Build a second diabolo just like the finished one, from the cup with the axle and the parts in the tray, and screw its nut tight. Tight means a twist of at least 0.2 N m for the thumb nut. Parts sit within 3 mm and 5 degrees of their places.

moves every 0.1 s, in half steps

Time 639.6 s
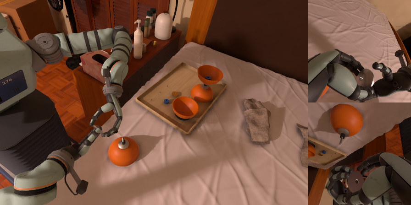C547 R468620328558476578472584547054t513506604i518573605m504573605e383638266 L469618331441526424424452543036t513486605i518437605m504438605e470605448

hold
Rt500505500i500495500m500495500
Rt500504500i500495500m500495500
Rt500504500i500495500m500495500
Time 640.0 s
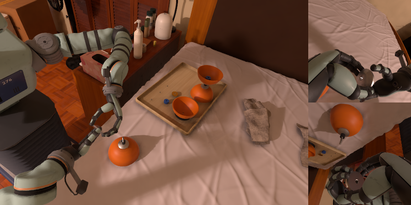C547 R468620328558476578472584547041t513512605i518565605m504566605e383638266 L469618331441526424424452543036t513486605i518437605m504438605e470605448

Rt500504500i500495500m500495500
Rt500504500i500501500m500495500
Rt500501500i500499500m500499500
Rt500505499i500497499m500499499
Rt500508499i500494499m500498499
Rm500497499
Rt500508499m500496499
Ri500494499 Lt500493499i499504499m500502499
Rt500505500i500496500 Lt500498500i500501500m500501500
Rm500497500 Lt500501500i500499500m500499500
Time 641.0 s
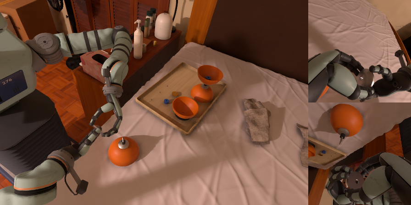C547 R468620328558476578472584547036t513514604i518563605m504564605e383638266 L469618331441526424424452543036t513486605i517437605m503438605e470605448

Lt500501500i500499500m500499500
Lt500502500i500498500m500498500
Lt500502500i500497500m500497500
Lt500506500i500494500m500493500
